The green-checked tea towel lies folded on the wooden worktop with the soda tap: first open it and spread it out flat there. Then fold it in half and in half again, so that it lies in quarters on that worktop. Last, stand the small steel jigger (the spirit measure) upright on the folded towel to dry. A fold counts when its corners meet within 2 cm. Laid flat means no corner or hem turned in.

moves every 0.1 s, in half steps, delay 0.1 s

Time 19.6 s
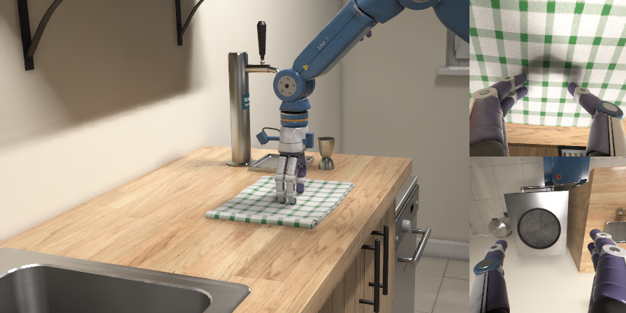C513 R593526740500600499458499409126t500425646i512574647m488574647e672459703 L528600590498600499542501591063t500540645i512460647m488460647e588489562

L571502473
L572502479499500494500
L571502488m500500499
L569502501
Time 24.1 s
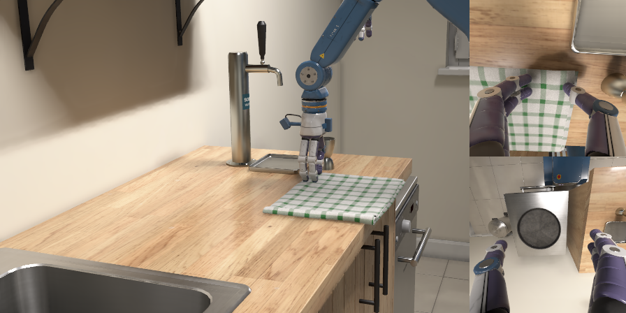C513 R593526740500600499458499409126t500425646i512574647m488574647e672459703 L542600630499600499542501591048t500533645i512467647m488467647e595479605

Lt500495500i500505500
Lt500494500i500505500m500505500
Li500505500m500505500
Lt500495500i500505500m500505500
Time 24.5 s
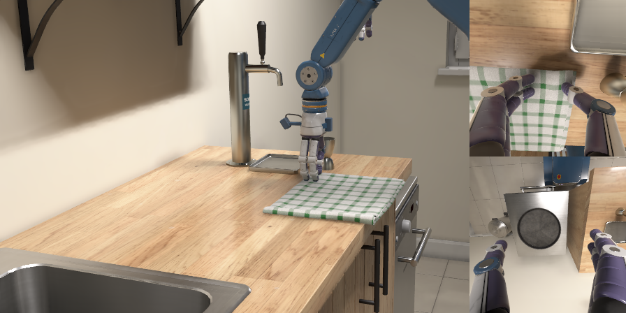C513 R593526740500600499458499409126t500425646i512574647m488574647e672459703 L542600630499600500542501591040t500530646i512472647m488472647e595478605

Lt500495500i500505500m500505500
Lt500495500i500505500m500505500
Lt500495500i500505500m500505500
Lt500495500i500505500m500505500
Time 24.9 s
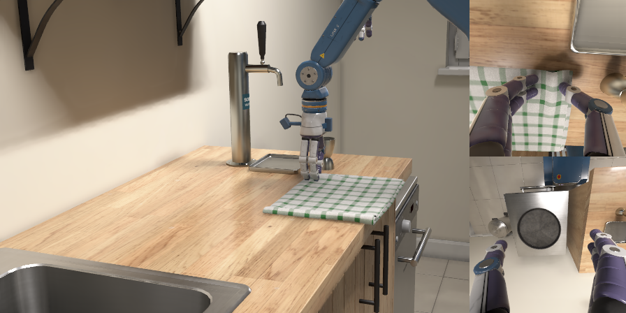C513 R593526740500600499458499409126t500425646i512574647m488574647e672459703 L542600630499600500542500591031t500525646i512478647m488478647e595478605

Lt500495500i500505500m500505500
Lt500495500i500505500m500505500
Lt500499500i500505500m500506500
Lt500501500i500505500m500506500
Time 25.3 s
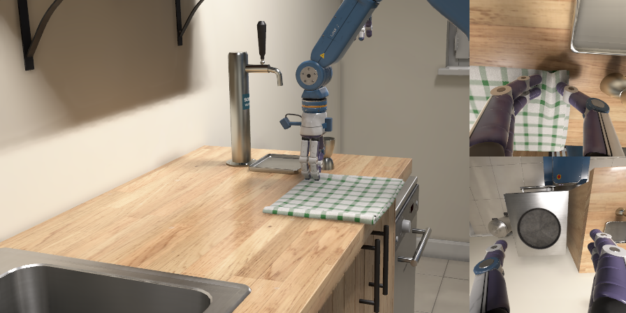C513 R593526740500600499458499409126t500425646i512574647m488574647e672459703 L542600630499600500542501591021t500522646i512484647m488483647e595478605

Li500505500m500506500
Li500505500m500506500
Li500506500m500507499
Li500506500m500507499
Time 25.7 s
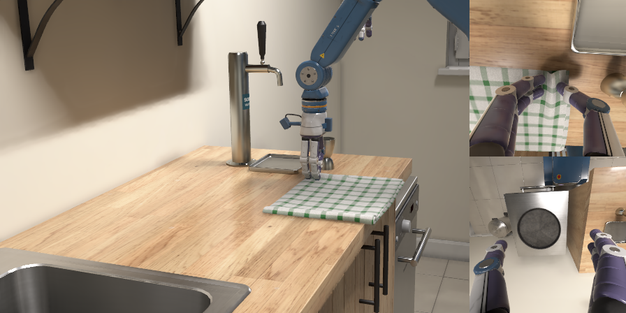C513 R593526740500600499458499409126t500425646i512574647m488574647e672459703 L542600630499600500542501591017t500522645i512489647m488487647e595478605

Li500506500m500507499
Li500506499m500506499
Li500506499m500506499
Lm500506499
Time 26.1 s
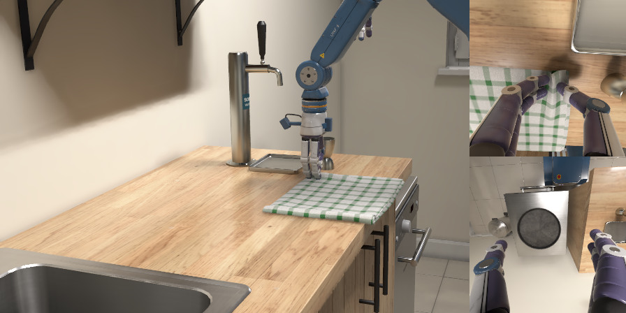C513 R593526740500600499458499409126t500425646i512574647m488574647e672459703 L542600630499600499542501591011t500522645i512496647m488493647e595478605

Li500503500m500505500
Lt500491497i500506497m500506497
Lt500482493i500512493m500512493
Lt500476490i500517490m500517490
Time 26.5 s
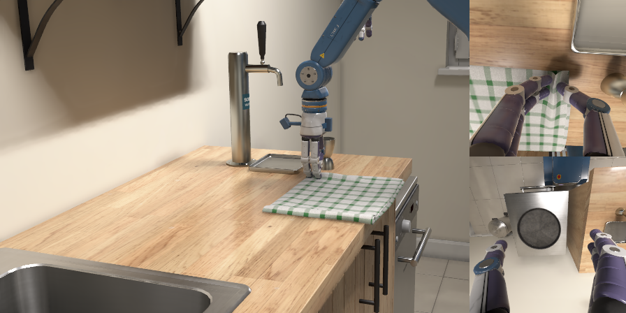C513 R593526740500600499458499409126t500425646i512574647m488574647e672459703 L542600630499600499542501591006t500522645i512500646m488497647e595478605

L502502497499500502500i500515491
hold
hold
hold
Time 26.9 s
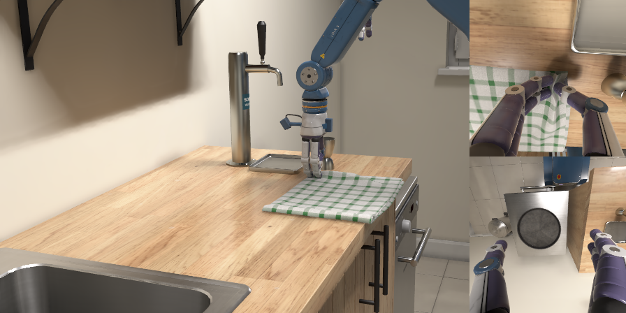C513 R593526740500600499458499409126t500425646i512574647m488574647e672459703 L542600630499600499542501591000t500517644i512501645m488500645e595478605

hold
hold
L502502497497500501500
hold
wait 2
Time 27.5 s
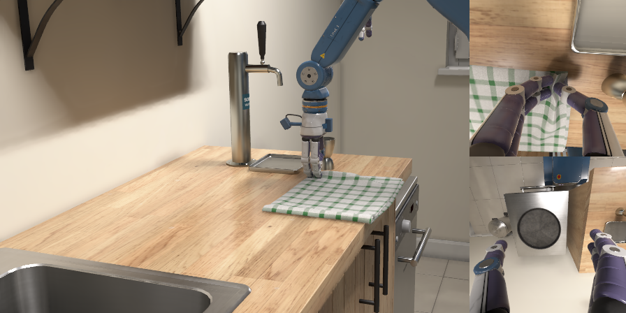C513 R593526740500600499458499409126t500425646i512574647m488574647e672459703 L542600630499600498542502591000t500517644i512501645m488500645e595478606

hold
hold
L502500497
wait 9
L500490493
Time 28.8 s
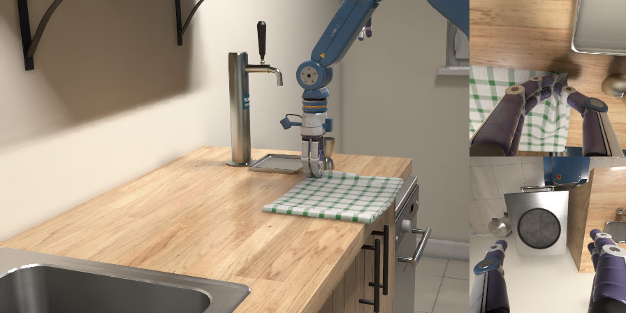C513 R593526740500600499458499409126t500425646i512574647m488574647e672459703 L542600630499600498542502591000t500517644i512501645m488500645e595478606

L499478490500500500500
L498468489503500499500
L499460487
L497454483
